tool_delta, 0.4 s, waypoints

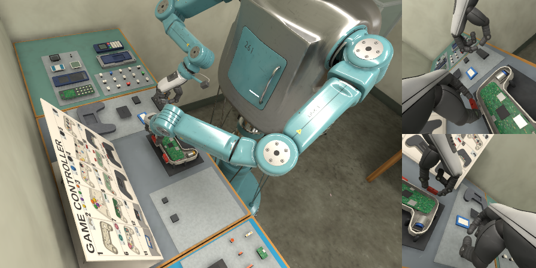R -22 688 717, 0 100 0, -97 0 -23, 0, tips 17 36 106, 18 58 108, 7 44 74. L -50 708 567, 0 100 0, 57 0 -82, 14, tips 15 -27 125, 15 -68 126, 7 -44 66. Base. Camera 756, 12 76 64, 99 -15 0

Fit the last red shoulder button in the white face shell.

R500500500500500500499t500500500m500500500 L469499514500500500486t500495499i501506499m500500500 B500500500
